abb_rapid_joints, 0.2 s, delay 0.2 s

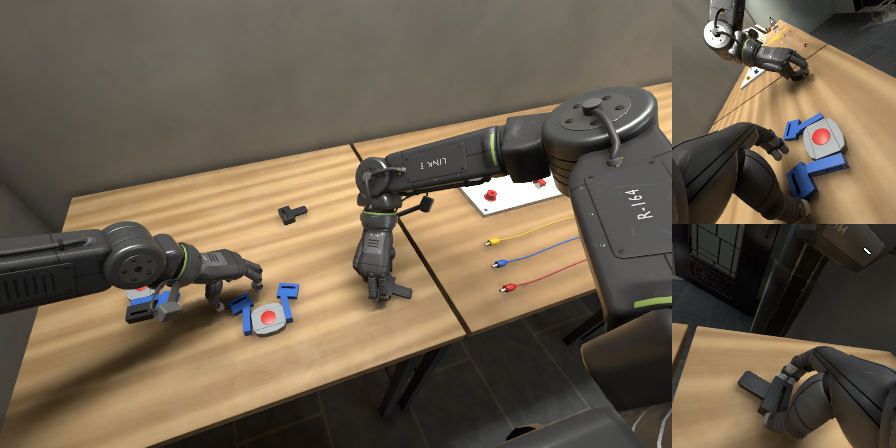R joints 95 38 -127 87 -47 77 73, 413 -206 817, -14 -18 -97, -79 61 0, 36, tips 13 16 104, 20 64 105, 6 65 105, -8 35 48, -18 35 43. L joints 93 41 -118 108 92 -27 -7, 458 57 836, -5 -3 -100, -33 94 -1, 56, tips 13 -5 104, 20 -74 105, 6 -73 105, -8 -34 56, -18 -33 51. Torso joints 679. Base. Camera 130 -23 1348, 64 -19 -74, -29 -96 0
T_ROB_R: MoveAbsJ [95.4,37.6,-127.3,87.0,-46.6,77.0,73.0], vmax, fine, tool0;
T_ROB_R: g_MoveTo 35.8;
T_ROB_R: Set_thumb [12.7,15.8,104.4];
T_ROB_R: Set_index [19.8,64.0,105.3];
T_ROB_R: Set_middle [6.1,64.5,104.6];
T_ROB_R: Set_ring [-8.3,35.0,47.7];
T_ROB_R: Set_little [-18.3,35.0,42.8];
T_ROB_L: MoveAbsJ [93.2,40.6,-118.0,108.2,92.1,-27.4,-7.3], vmax, fine, tool0;
T_ROB_L: g_MoveTo 55.9;
T_ROB_L: Set_thumb [12.5,-4.8,104.4];
T_ROB_L: Set_index [19.9,-73.6,105.3];
T_ROB_L: Set_middle [5.6,-73.1,105.4];
T_ROB_L: Set_ring [-8.1,-34.1,55.7];
T_ROB_L: Set_little [-17.8,-32.8,50.6];
Set_torso [679.2];
Set_base [0.0,0.0,0.0];

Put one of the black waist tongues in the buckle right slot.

T_ROB_R: MoveAbsJ [96.1,37.9,-127.1,87.5,-46.4,77.5,73.4], vmax, fine, tool0;
T_ROB_R: g_MoveTo 21.0;
T_ROB_R: Set_thumb [16.4,50.2,91.3];
T_ROB_R: Set_index [17.8,44.0,100.3];
T_ROB_R: Set_middle [5.1,46.7,98.7];
T_ROB_R: Set_ring [-8.3,36.1,46.5];
T_ROB_R: Set_little [-18.1,35.2,42.5];
T_ROB_L: MoveAbsJ [96.8,39.4,-117.1,108.2,89.7,-28.8,4.0], vmax, fine, tool0;
T_ROB_L: g_MoveTo 56.2;
T_ROB_L: Set_thumb [13.2,-5.3,104.5];
T_ROB_L: Set_index [19.2,-73.2,105.2];
T_ROB_L: Set_middle [5.6,-73.4,105.4];
T_ROB_L: Set_ring [-8.1,-34.1,55.8];
T_ROB_L: Set_little [-17.8,-32.8,50.9];
Set_base [0.1,0.0,0.0];
